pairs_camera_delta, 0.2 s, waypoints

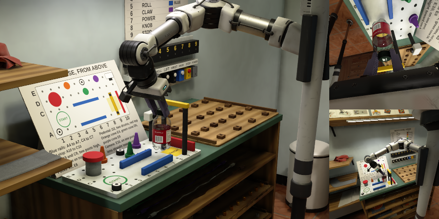R -12 5 1486, 31 70 64, -81 -16 56, 30. Base. Camera 568, 1 -96 -27

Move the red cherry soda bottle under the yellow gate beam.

position x=+1 y=+6 z=+3 rotation rx=+0.0 ry=+0.1 rz=+0.0 grip=-30
